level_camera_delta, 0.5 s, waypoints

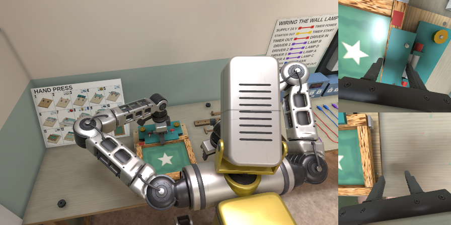R 158 721 501, -8 98 19, 93 1 36, 50. L -57 733 620, 1 100 0, -17 0 98, 59. Base. Camera 814, -2 68 73, 100 3 0

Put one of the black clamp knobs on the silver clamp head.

R516507591506495502500 L454458466500482500500 B500500500
